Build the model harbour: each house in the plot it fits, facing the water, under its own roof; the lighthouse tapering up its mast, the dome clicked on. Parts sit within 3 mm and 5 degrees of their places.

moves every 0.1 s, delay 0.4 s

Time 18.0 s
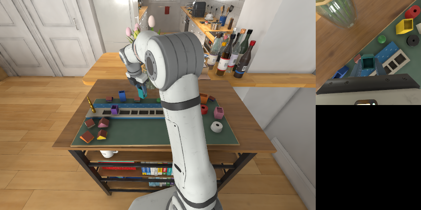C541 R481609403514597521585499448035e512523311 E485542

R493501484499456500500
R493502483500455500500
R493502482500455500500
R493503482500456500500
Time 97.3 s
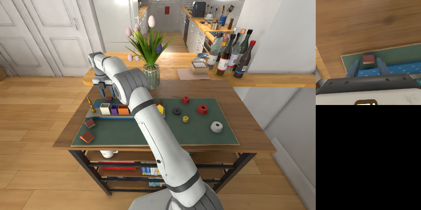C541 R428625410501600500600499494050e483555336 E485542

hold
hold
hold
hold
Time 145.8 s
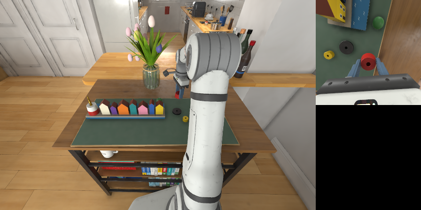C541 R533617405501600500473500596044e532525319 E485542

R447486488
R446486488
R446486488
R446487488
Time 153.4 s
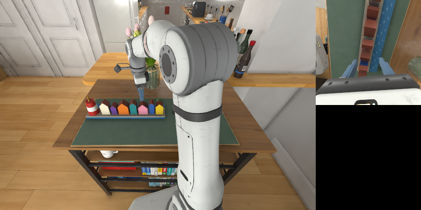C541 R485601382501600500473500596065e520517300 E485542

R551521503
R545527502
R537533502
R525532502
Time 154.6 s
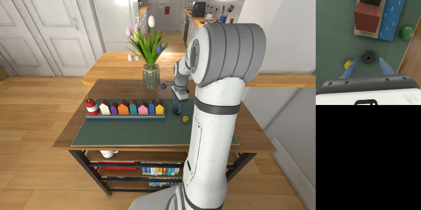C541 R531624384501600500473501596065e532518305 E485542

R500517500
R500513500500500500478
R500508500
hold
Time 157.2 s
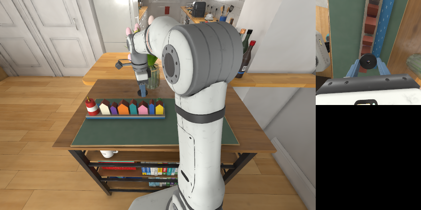C541 R482596382502600500473500596050e519517300 E485542

R444497498500500501500
R444499497
R444500497
R445502498
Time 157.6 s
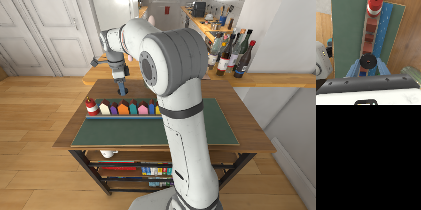C541 R458593381502600500474500596050e509521305 E485542

R451505498
R460507498
R474508498
R486508499
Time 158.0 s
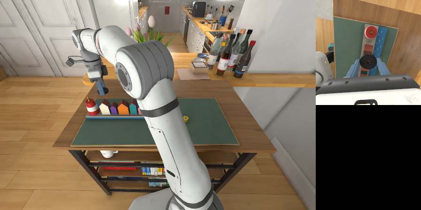C541 R437592380501600500474500596050e495528311 E485542

R495505500
hold
hold
hold
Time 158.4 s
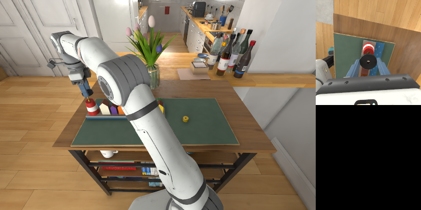C541 R417595379501600500474500596050e484537315 E485542

hold
R501500500
R501502500
R501504499
R500505499
R500505500
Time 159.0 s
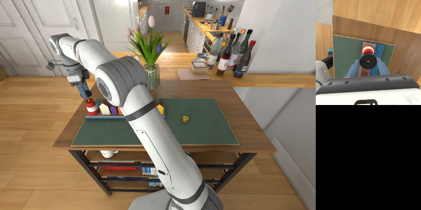C541 R416596379501600500474500596050e483537316 E485542

R500505500
R500505500
R500505500
R500505500
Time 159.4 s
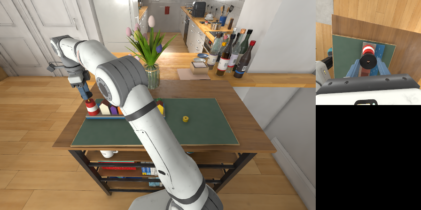C541 R416598379501600500474500596050e483537316 E485542

R500505500
R500505500
R500505500
R500505500
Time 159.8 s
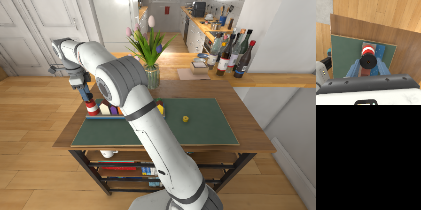C541 R416600379501600500474500596050e483537316 E485542

R500505500
R500505500
R500505500
R500505500
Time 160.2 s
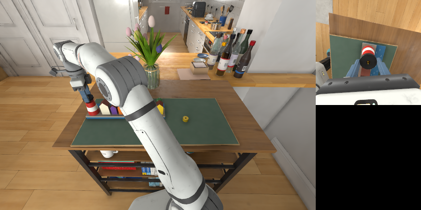C541 R416603379501600500474500596050e483537316 E485542

R500506500
R500505500
hold
hold
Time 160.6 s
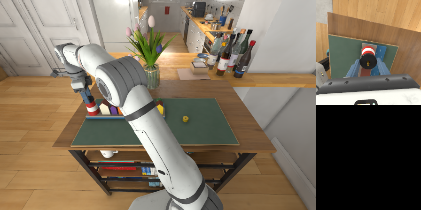C541 R416605379501600500474500596050e483538316 E485542

R500502500500500500515
R500502500500500500512
hold
hold
R500494500
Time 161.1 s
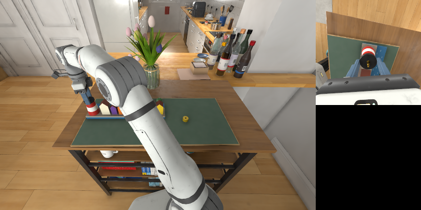C541 R416606379501600500474500596050e483538316 E485542

R500487500
R509483499500500500482
R523484497
R539488497
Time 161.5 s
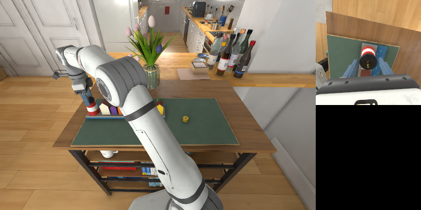C541 R416607379501600500474500596062e483538316 E485542

R550492496
R556495495
R557497494
R557499495
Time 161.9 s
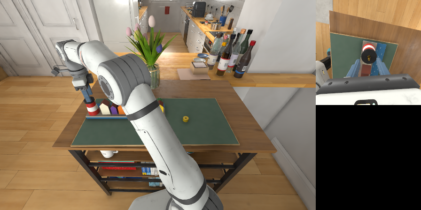C541 R418602379501600500474500596048e487535314 E485542

R557500495
R557501495
R557502495
R557503495
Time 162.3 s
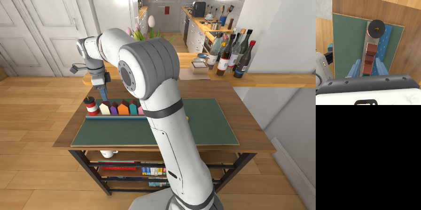C541 R443599377500600500473500596044e501524307 E485542

R557504495
R557505495
R557507495
R556508496
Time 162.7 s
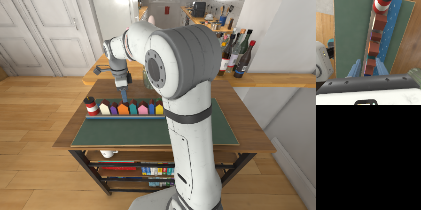C541 R464599375500600500473500596044e514518298 E485542

R556509496
R556511496
R556513495
R555516496
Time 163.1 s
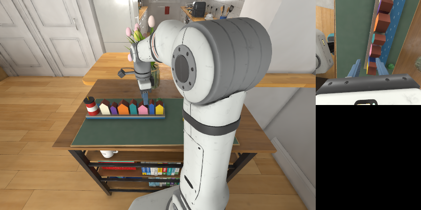C541 R491602373500600500473500596044e524515291 E485542

R553519496
R550524497
R545530497
R534532498
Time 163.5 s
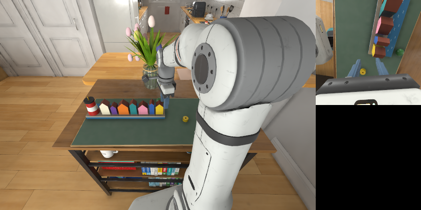C541 R515607371500600500473500596044e529514286 E485542

R519529499
R508520500
hold
hold
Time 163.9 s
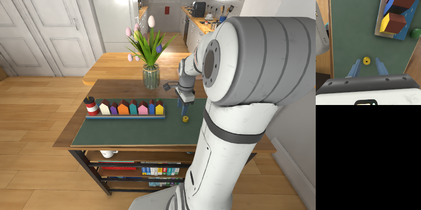C541 R536617369500600499473500596044e532514288 E485542

hold
hold
R500507500
R500514500
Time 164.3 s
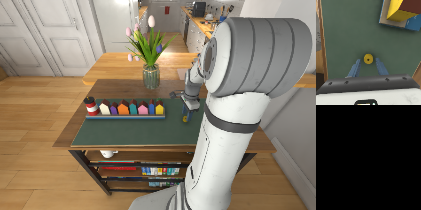C541 R541625368500600499473501596044e534515292 E485542

R500514500
R500510500500500500477
R500505500
R500502500
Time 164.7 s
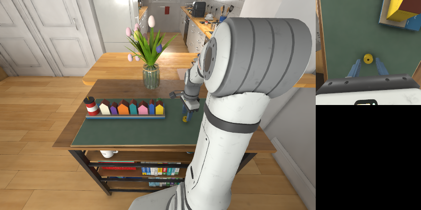C541 R541626369501600500473501596044e534515293 E485542

R500501500
hold
hold
hold
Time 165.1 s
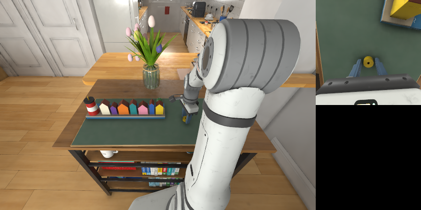C541 R541631369501600499473501596035e534516296 E485542

R500500500500500500490
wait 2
R500491500
R498479500
R488466501
R476460502
R463462503
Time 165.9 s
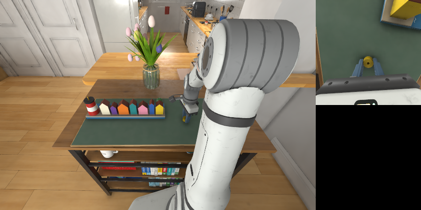C541 R541631369501600499473501596028e534516296 E485542

R454468503
R449475504
R447478505
R446482505
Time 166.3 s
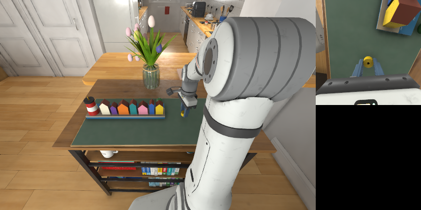C541 R536618369501600500473500596028e532514289 E485542

R445484505
R444486505
R444487505
R444489505
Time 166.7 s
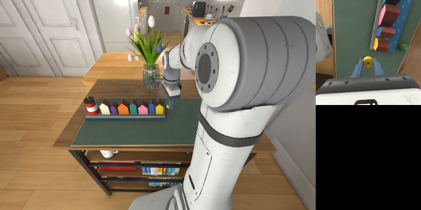C541 R519608370502600500473501596028e529513286 E485542

R443491505
R443492505
R443492505
R443493505
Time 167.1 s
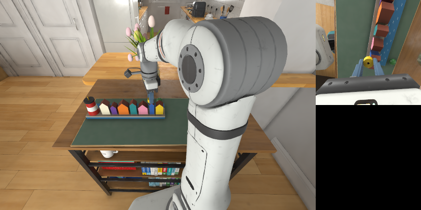C541 R492600373502600500473500596028e524514290 E485542

R443494505
R443495505
R443496505
R443497505
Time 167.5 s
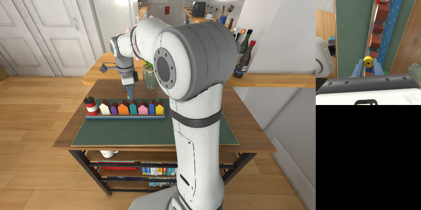C541 R468596375502600500473500596028e515517297 E485542

R443498505
R446501504
R452504504
R466507503
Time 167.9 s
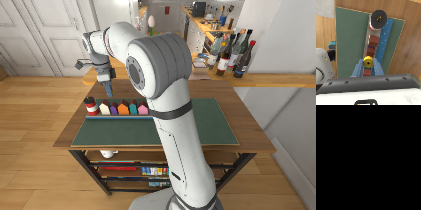C541 R444594377502600500474500596028e502523306 E485542

R480508502
R491505500
hold
hold
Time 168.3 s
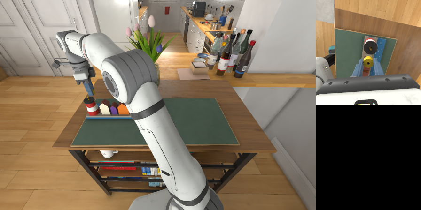C541 R424593378502600500474500596028e487534314 E485542

hold
hold
hold
R501502500
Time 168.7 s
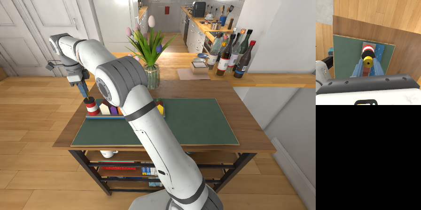C541 R415596379501600500474500596028e483537316 E485542

R501504500
R500505500
R500505500
R500505500
R500505500
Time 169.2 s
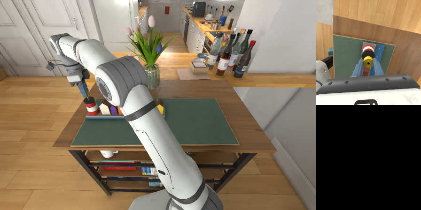C541 R416596379501600500474500596028e483537316 E485542

R500505500
R500506500
R500505500
R500505500
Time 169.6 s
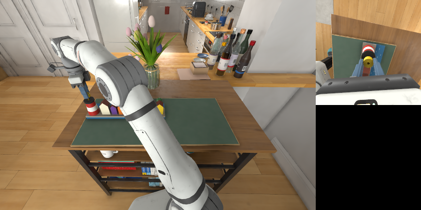C541 R416599379501600500474500596028e483537316 E485542

R500505500
R500505500
R500505500
R500505500
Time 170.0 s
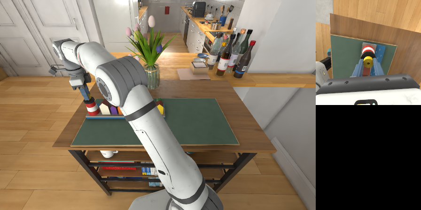C541 R416601379501600500474500596028e483537316 E485542

R500503500
hold
hold
R500500500
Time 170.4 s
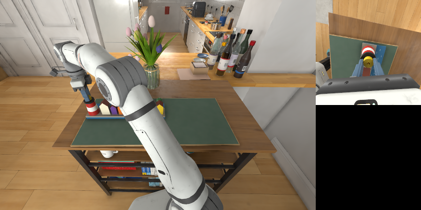C541 R416603379501600500474500596028e483538316 E485542

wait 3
R500500500500500500515
R500500500500500500512
hold
hold
R500497500
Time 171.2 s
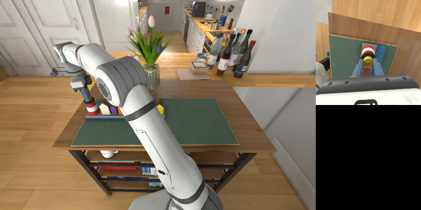C541 R416604379501600500474500596028e483538316 E485542

R500490500
R503483501
R510482503500501500500
R522486507500502500505
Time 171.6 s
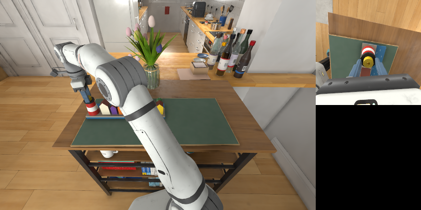C541 R416604379501600500474500596040e483538316 E485542

R537495512500503500500
R547503515500504500500
R552508517500504500500
R552510517500504500500
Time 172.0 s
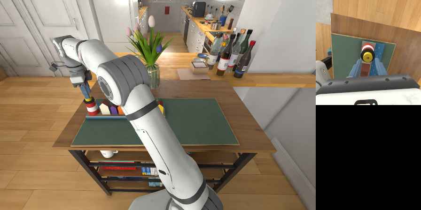C541 R418597380501600500475500597040e484537316 E485542

R552511517500504500500
R551512516500504500500
R551514516500504499500
R551514517500504499500
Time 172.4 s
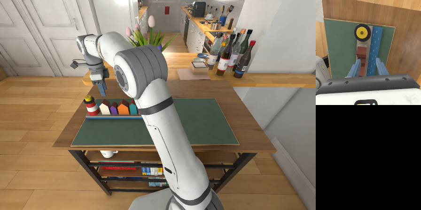C541 R438599387500600500480500598045e495531315 E485542

R551515517500505499500
R550516517500505500500
R550517516501504500500
R550518516501504499500
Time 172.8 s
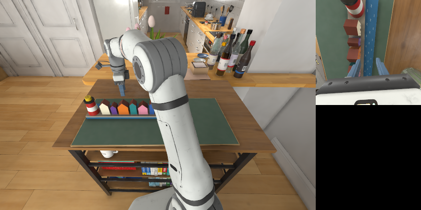C541 R460605394501600500486500599045e505527315 E485542

R550518516500504499500
R548520516500504500500
R545521515500504500500
R537520512
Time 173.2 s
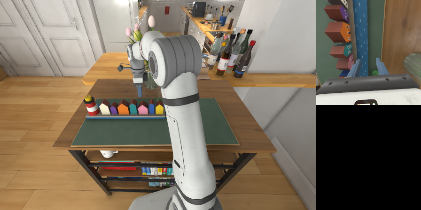C541 R482612401500600500492500600045e513526318 E485542

R524516508500502499500
R512511504
R504505501
hold
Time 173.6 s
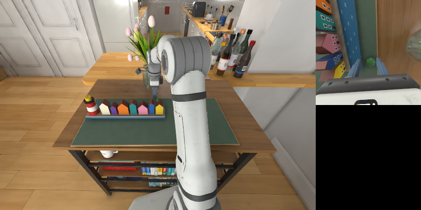C541 R499619407500600500497500600045e519528323 E485542

hold
hold
hold
R500508500
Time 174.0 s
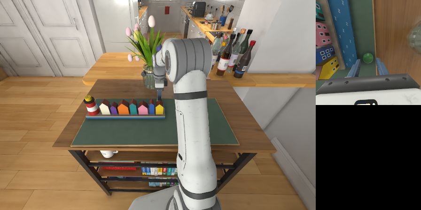C541 R506624409501600499499501600045e522529326 E485542

R500515499
R500517499
R500513500500500500482
R500508500
R500504500
hold
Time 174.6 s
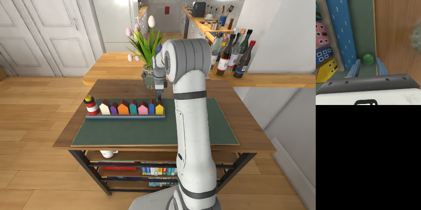C541 R506628409501600499499501600045e521530326 E485542

hold
hold
hold
R500492500500500500490
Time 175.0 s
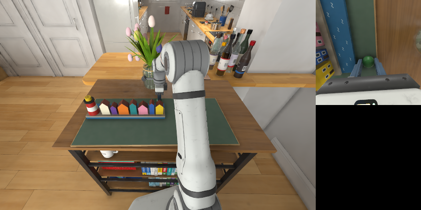C541 R506631409501600499499501600035e521531328 E485542

R499483499
R490476496
R478474492
R464475489
R455477485
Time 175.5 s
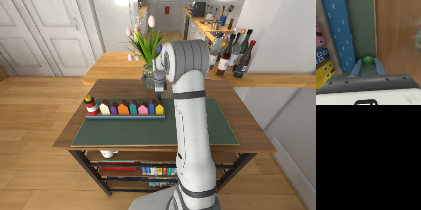C541 R506629409501600499499501600034e521531327 E485542

R451478484
R451478484500500501500
R451480484
R450481483
